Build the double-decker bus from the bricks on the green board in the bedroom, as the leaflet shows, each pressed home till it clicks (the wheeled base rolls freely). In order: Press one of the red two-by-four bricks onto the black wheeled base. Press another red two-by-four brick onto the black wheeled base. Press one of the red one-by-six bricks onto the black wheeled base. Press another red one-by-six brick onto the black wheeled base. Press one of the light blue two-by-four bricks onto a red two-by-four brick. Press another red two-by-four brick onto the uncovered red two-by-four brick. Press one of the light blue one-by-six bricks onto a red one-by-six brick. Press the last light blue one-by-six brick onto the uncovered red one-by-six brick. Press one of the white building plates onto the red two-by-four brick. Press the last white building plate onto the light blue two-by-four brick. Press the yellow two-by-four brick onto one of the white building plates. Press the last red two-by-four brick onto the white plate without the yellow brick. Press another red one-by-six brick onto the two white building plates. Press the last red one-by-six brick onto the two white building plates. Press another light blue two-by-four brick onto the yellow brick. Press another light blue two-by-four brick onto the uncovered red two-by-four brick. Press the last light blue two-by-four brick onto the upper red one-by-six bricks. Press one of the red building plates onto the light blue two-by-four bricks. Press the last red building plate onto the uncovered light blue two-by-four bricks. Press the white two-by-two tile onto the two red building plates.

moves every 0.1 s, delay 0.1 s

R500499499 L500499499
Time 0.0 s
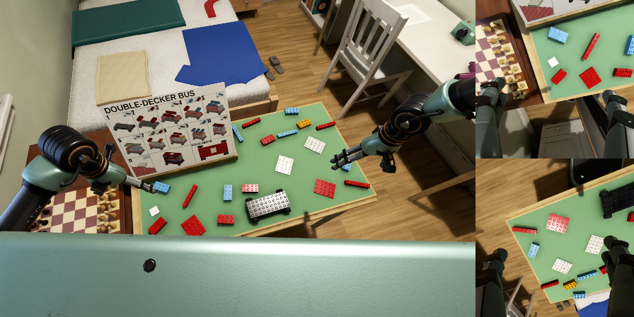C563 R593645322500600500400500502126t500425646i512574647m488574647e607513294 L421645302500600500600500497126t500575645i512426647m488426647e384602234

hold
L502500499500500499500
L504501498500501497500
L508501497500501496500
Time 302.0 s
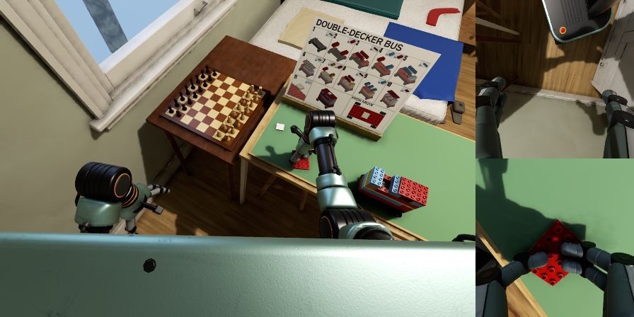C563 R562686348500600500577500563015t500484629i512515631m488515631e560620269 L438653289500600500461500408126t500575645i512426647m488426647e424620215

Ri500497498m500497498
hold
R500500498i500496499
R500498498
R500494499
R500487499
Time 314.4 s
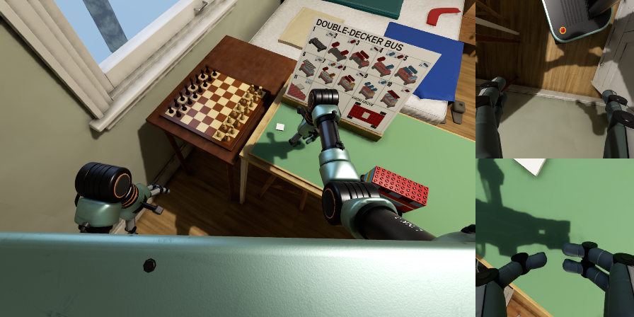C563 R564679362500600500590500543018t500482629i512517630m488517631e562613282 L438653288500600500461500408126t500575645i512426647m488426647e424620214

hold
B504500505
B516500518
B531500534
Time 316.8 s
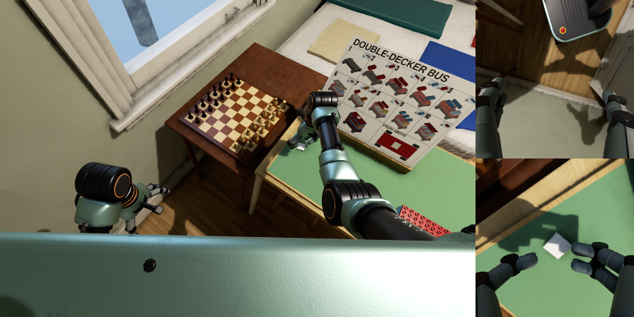C563 R564682361500600500591500542040t500470629i512528631m488528631e561613282 L438653288500600500461500408126t500575645i512426647m488426647e424620214

R500510500
R500507500
R500504499
hold
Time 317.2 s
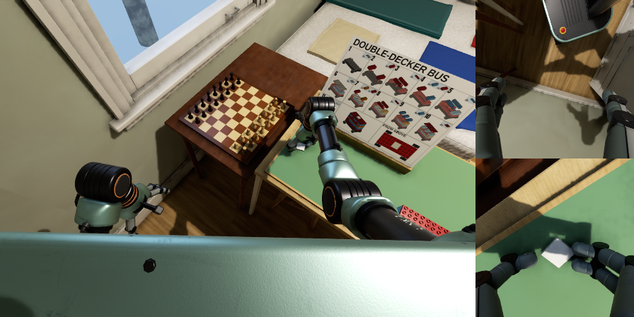C563 R564687361500600500591500542041t500470630i512528631m488528631e561613283 L438653288500600500461500408126t500575645i512426647m488426647e424620214

hold
hold
Rt500506500i500496500m500496500
Ri500495500m500495500
Ri500495500m500495500
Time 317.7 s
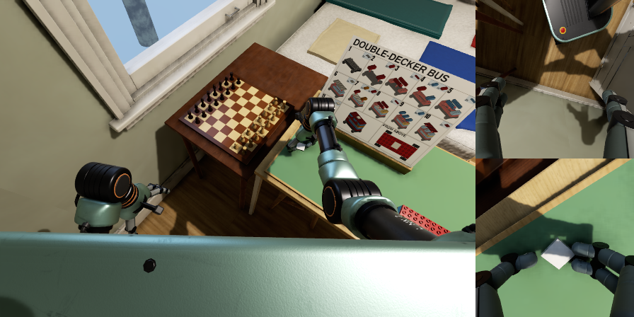C563 R564687361500600500591500542037t500472630i512527631m488527631e561613283 L438653288500600500461500408126t500575645i512426647m488426647e424620214

Rt500503499i500495500m500495500
Rt500499500i500495500m500495500
Rt500499499i500499499m500499499
Rt500502498i500498499m500498499
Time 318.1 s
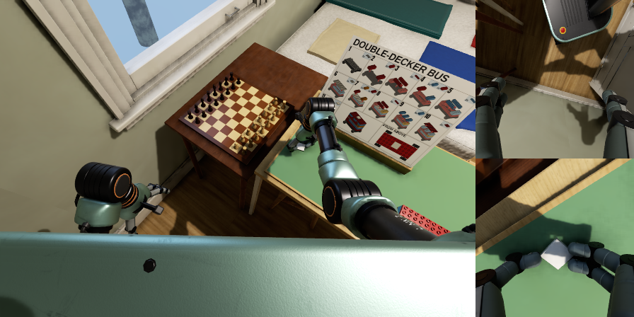C563 R564687361500600500591500542031t500474630i512523631m488522631e561613283 L438653288500600500461500408126t500575645i512426647m488426647e424620214

hold
Rt500505498i500497499m500497499
hold
hold
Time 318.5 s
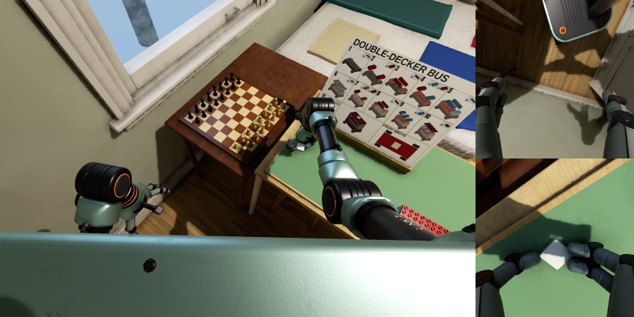C563 R564687361500600500591500542031t500474629i512523631m488523631e561613283 L438653288500600500461500408126t500575645i512426647m488426647e424620214

R500497499
R500494499
R500492499
R500491500
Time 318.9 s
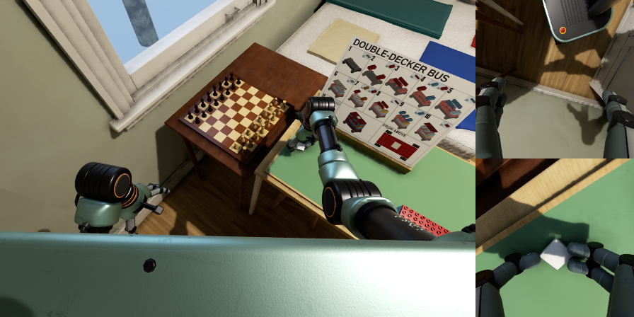C563 R564686361500600500591500542031t500474629i512523631m488523631e561613283 L438653288500600500461500408126t500575645i512426647m488426647e424620214

R500487499
R500484499
R500488499
hold
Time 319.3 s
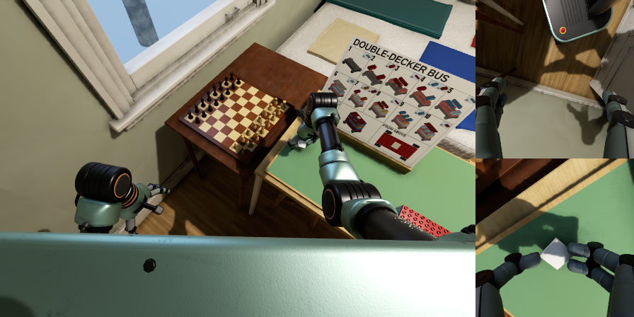C563 R564681361500600500591500542031t500474629i512523631m488523631e561613282 L438653288500600500461500408126t500575645i512426647m488426647e424620214

hold
hold
R501494499
R502488498
R504481495
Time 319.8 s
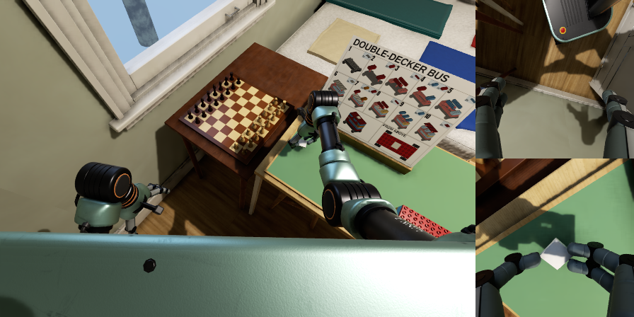C563 R564679361500600500591500542031t500474629i512523631m488523631e561613282 L438653288500600500461500408126t500575645i512426647m488426647e424620214

R507476491
R513472485
R519470479
R523474474
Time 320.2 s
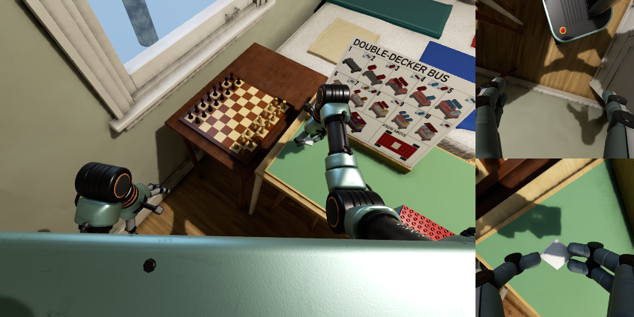C563 R568669357500600500591500542031t500475629i512523631m488523631e564616278 L438653288500600500461500408126t500575645i512426647m488426647e424620214

R526476470
R528480469
R529483468500501500500
R529485468
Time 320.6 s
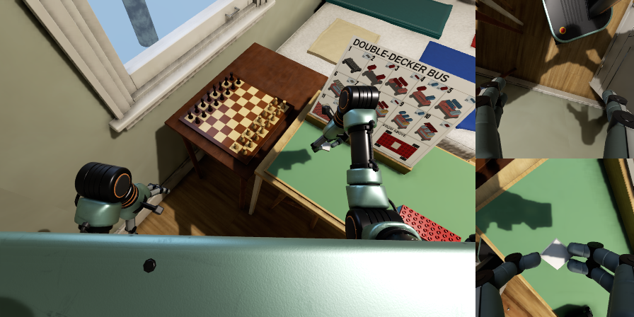C563 R580659343500600501591499542031t500475629i512523631m488523631e577620266 L438653288500600500461500408126t500575645i512426647m488426647e424620214

R529486467
R529487467
R529489467
R530490466500501500500
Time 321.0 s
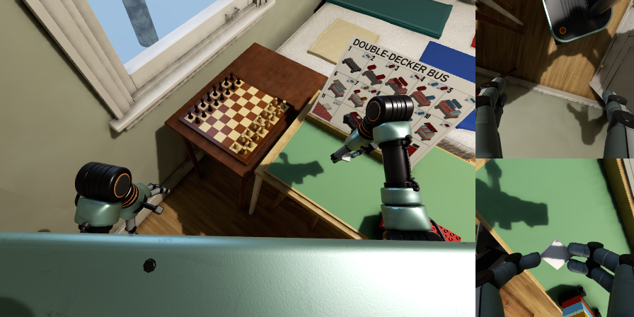C563 R590655332501600501591499542031t500475629i512523631m488523631e590618257 L438653288500600500461500408126t500575645i512426647m488426647e424620214

R530491467
R529491467
R527492469
R523495473
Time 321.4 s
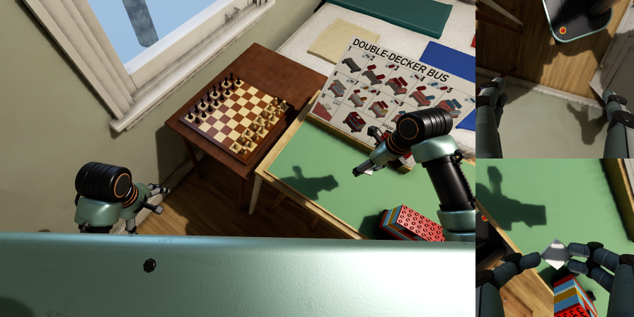C563 R603651317501600501591499541031t500475629i512523631m488523631e618602239 L437653289500600500461500408126t500575645i512426647m488426647e424620215

R519497478
R512499485
R507500491
hold
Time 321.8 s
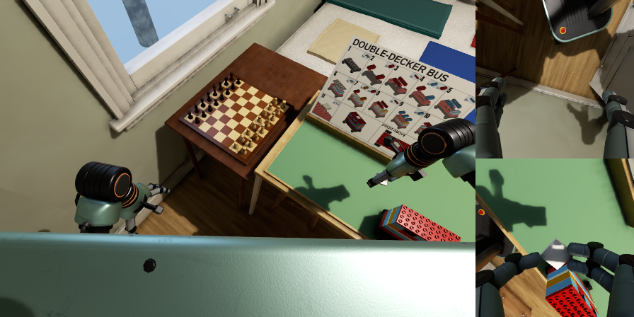C563 R609651311501600501591499541031t500475629i512523631m488523631e630585234 L437653289500600500461500408126t500575645i512426647m488426647e424620215

R500500498
hold
hold
B500500499
B499498490
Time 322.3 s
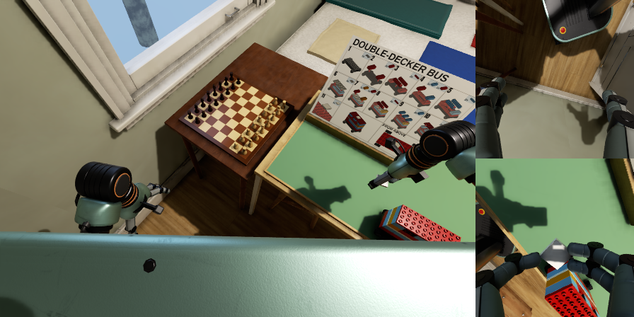C563 R609651310500600501591499541031t500475629i512523631m488523631e630584234 L437653289500600500461500408126t500575645i512426647m488426647e424620215

B497494473
B495490454
R502499498500501500500 B494487443
B494486438
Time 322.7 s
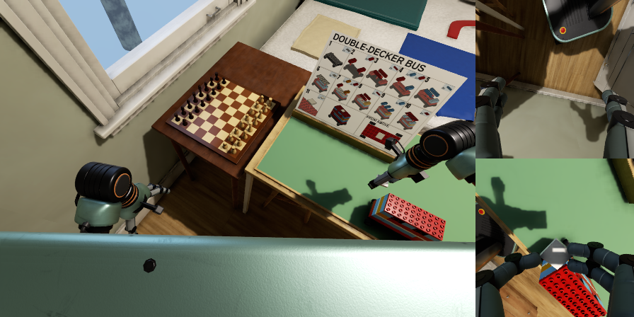C563 R610651310501600501592499540031t500475629i512523631m488523631e631584234 L438653288500600500461500408126t500575645i512426647m488426647e424620214

B494487441
R499499499t500504499i500496498m500496498 B495490452
B496494469
hold
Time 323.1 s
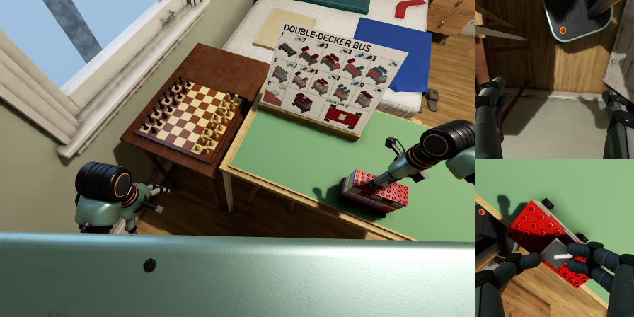C563 R609651310500600501592499540031t500474630i512523630m488523631e629585236 L437653289500600500461500408126t500575645i512426647m488426647e423620214

hold
hold
hold
hold
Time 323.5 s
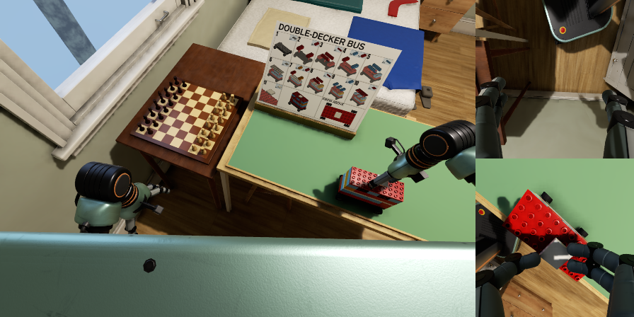C563 R610651310501600501592499540031t500474630i512522630m488522630e631585234 L438653288500600500461500408126t500575645i512426647m488426647e424620215

hold
hold
hold
R499504501499500501500
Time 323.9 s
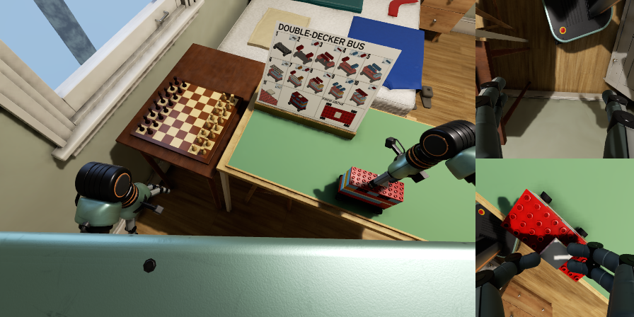C563 R610651310501600500592499540031t500474630i512522630m488522630e630585234 L437653289500600500461500408126t500575645i512426647m488426647e424620215

R499509502497500503500
R499510501
R499506500
hold
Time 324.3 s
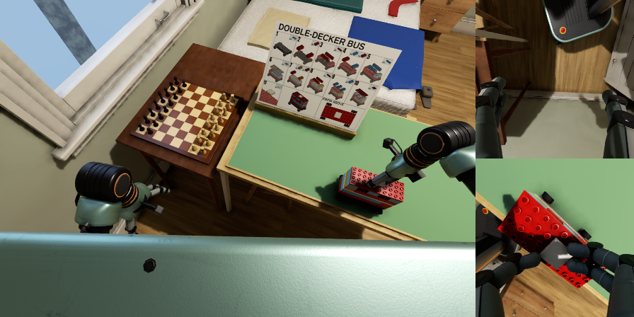C563 R609654311498600498592503540031t500474630i512522630m488522630e627590235 L437653288500600500461500408126t500575645i512426647m488426647e424620215

hold
hold
hold
R500500499
R500501499500499500500
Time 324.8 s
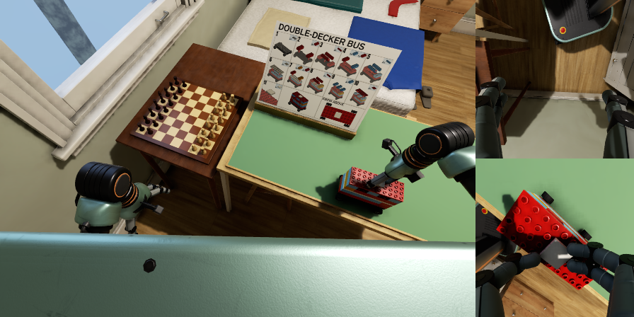C563 R609655311498600498592503540031t500474630i512522630m488522630e626591235 L437653289500600500461500408126t500575645i512426647m488426647e424620215

R500502499
R499502499
R499502499
R499502499
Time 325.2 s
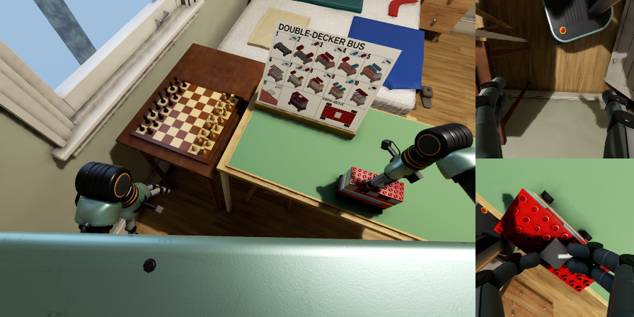C563 R609656311498600498591503541031t500474630i512522630m488522630e625592234 L437653289500600500461500408126t500575645i512426647m488426647e424620215

R500502499
R500503499
Ri500497500
hold
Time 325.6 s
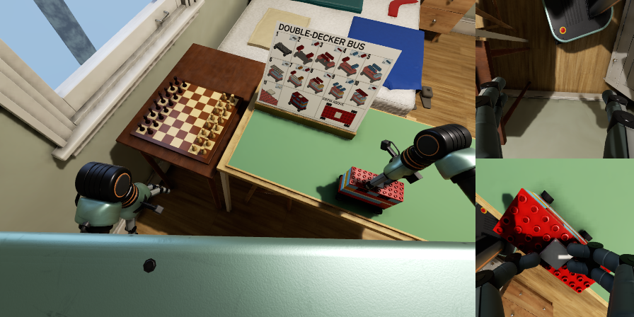C563 R610656311498600498591503541031t500474630i512522630m488522630e625593235 L438653289500600500461500408126t500575645i512426647m488426647e424620215

hold
hold
hold
R500501499t500502499i500499500m500498500
R500500499t500499500i500499500m500499500
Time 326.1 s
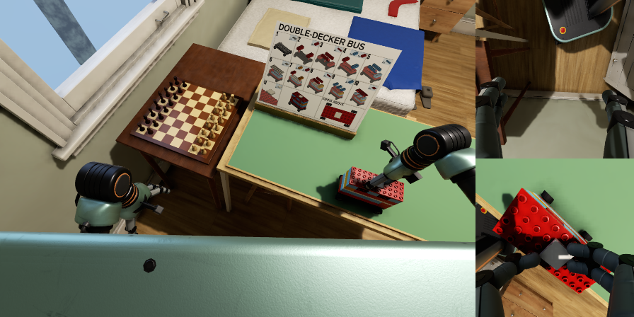C563 R610656311498600498591503541031t500474630i512522630m488522630e625593235 L438653289500600500461500408126t500575645i512426647m488426647e424620215

Rt500498500i500502500m500502500
R500499499t500497500i500503500m500503500
R499496499t500497500i500504500m500504500
R499493499t500499500
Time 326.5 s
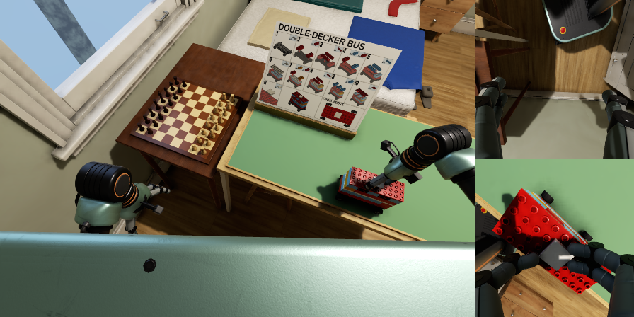C563 R610656311498600498591503541035t500472630i512524630m488524630e625593234 L437653289500600500461500408126t500575645i512426647m488426647e424620215

R499489499i500502500m500502500
R499488499
R499491499i500501500
hold
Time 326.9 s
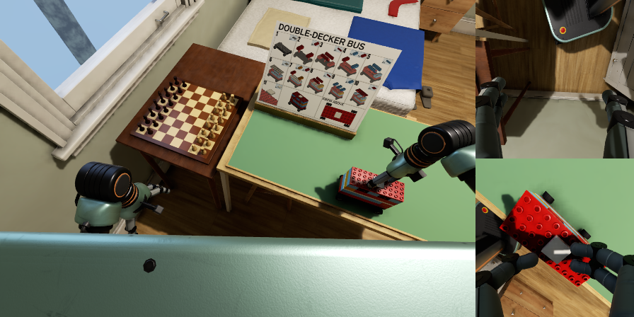C563 R609652311498600498591503541038t500471630i512526630m488526630e627589235 L437653289500600500461500408126t500575645i512426647m488426647e424620215

hold
hold
R499499499501500499500t500509500i500492500m500492501
R498499499502500498500t500513500i500488500m500489501
R498500499i500488500m500488500
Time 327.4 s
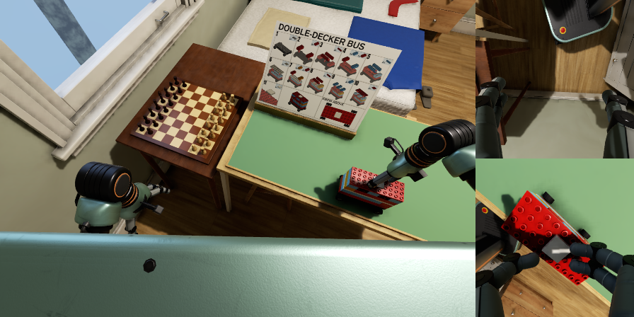C563 R609652311499600498591502541031t500475630i512524631m488524631e628589235 L437653289500600500461500408126t500575645i512426647m488426647e424620215

R498500499501500499500t500508500i500495500m500495500
R499502499t500498500i500500499
R499504499t500499497i500496498m500496498
R499504500t500499499i500497500m500498500
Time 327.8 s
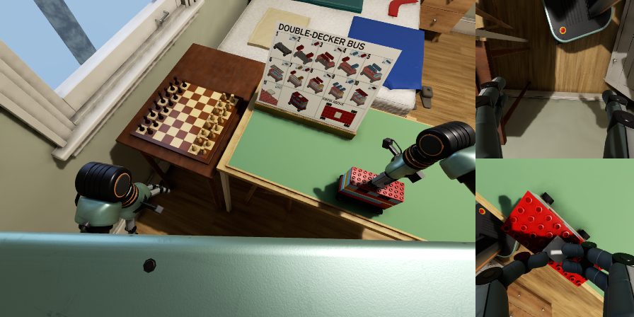C563 R609653311500600500591500541016t500483630i512516630m488516631e628589234 L437653289500600500461500408126t500575645i512426647m488426647e424620215

R499504500t500502498i500497499m500497498
R500505499t500509496i500494497m500493497
R500506499t500501500i500499500m500499500
R499506499t500505499i500496499m500496499
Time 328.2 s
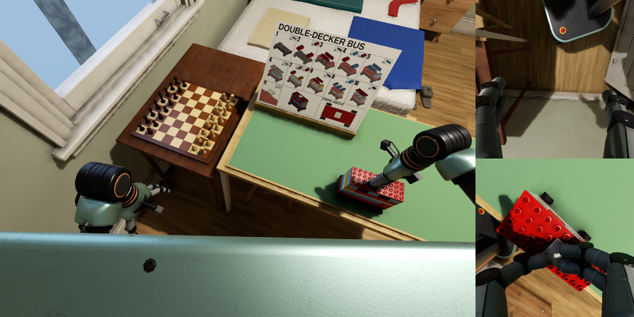C563 R609656311500600500591500541005t500488626i512511628m488510628e625592233 L437653289500600500461500408126t500575645i512426647m488426647e424620215

R499505499t500498503i500503502m500504502
R500506499t500498503i500504503m500505503
R500506499i500505504m500506504
R500505499t500496504i500505504m500506504
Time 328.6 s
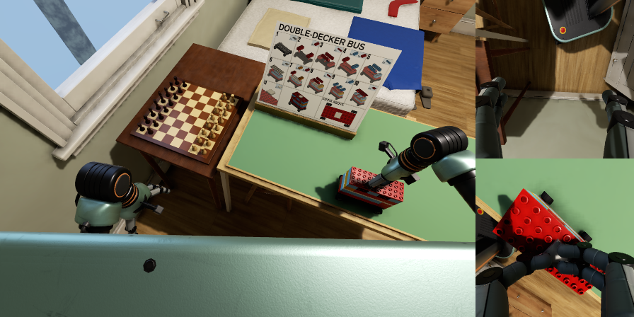C563 R609657311500600500591500541006t500488627i512511628m488511628e625594234 L438653289500600500461500408126t500575645i512426647m488426647e424620215

R501504499m500506504
R501501499t500495505i500506505m500506505
R501498499i500506505m500506505
R500495499t500495504i500506504m500505504
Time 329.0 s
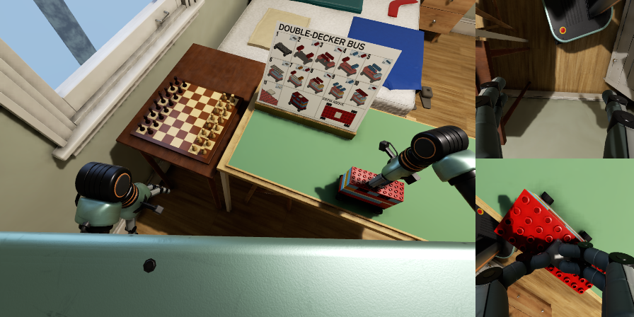C563 R609656311500600500591500541009t500486629i512513630m488513630e625593234 L438653289500600500461500408126t500575645i512426647m488426647e424620215

R500492499
R499488499t500499500i500501500m500501500
R499483499t500502498i500497498m500498498
R499480499m500497497
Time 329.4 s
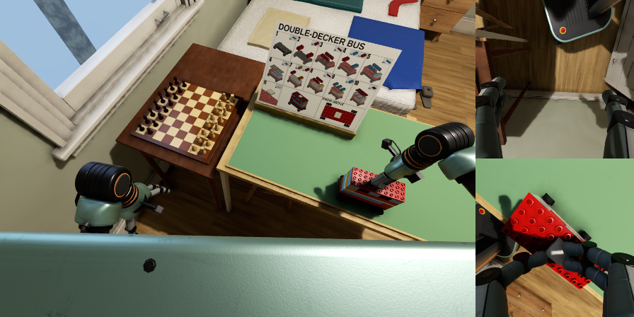C563 R609653311500600500591500541017t500483632i512517633m488517633e627590234 L437653288500600500461500408126t500575645i512426647m488426647e424620215

R499480499t500502498i500497498m500497498
R499486499
Rt500501499
hold
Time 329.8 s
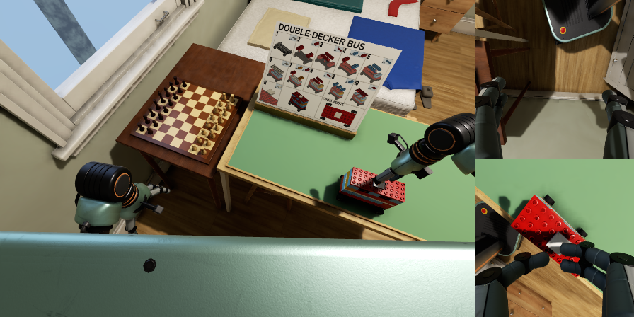C563 R609646311500600500591500541012t500485630i512514631m488514631e632582235 L437653289500600500461500408126t500575645i512426647m488426647e424620215

hold
R500495499t500491500i500509500m500509500
R500491499t500483501i500517500m500517500
R500487499t500479506i500525510m500525510
R499486499t500478513i500527515m500527515
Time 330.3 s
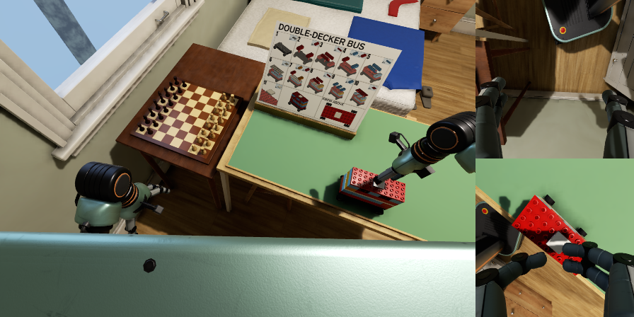C563 R609645311500600500591500541024t500478630i512520631m488520631e633579236 L437653289500600500461500408126t500575645i512426647m488426647e424620215

R499488500t500475515i500521513m500521513
R499491499t500481510
Ri500508502m500508502
Ri500505501
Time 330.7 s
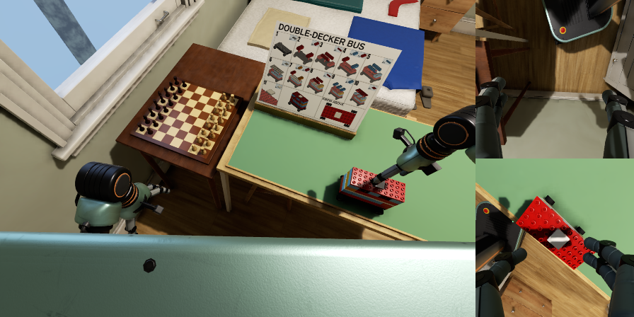C563 R609640311500600500591500541083t500448645i512548646m488548646e636570237 L437653289500600500461500408126t500575645i512426647m488426647e424620215

R499499499m500504501
hold
hold
hold
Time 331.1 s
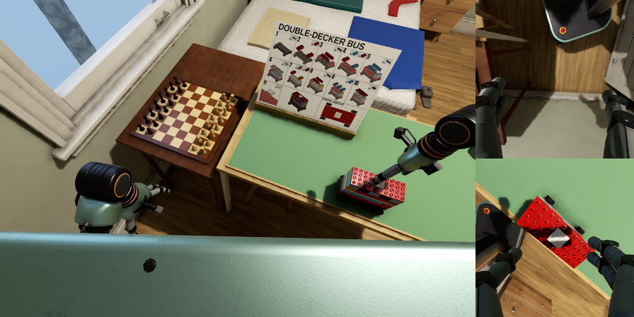C563 R609640311500600500591500541089t500446645i512553646m488553647e636570237 L437653289500600500461500408126t500575645i512426647m488426647e424620215

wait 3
R499497499 L499497499
R499491499e500492500 L499491499e500492500
R499482499e500484500 L499483499e501483500
R499475499e501474501 L499476499e500478501
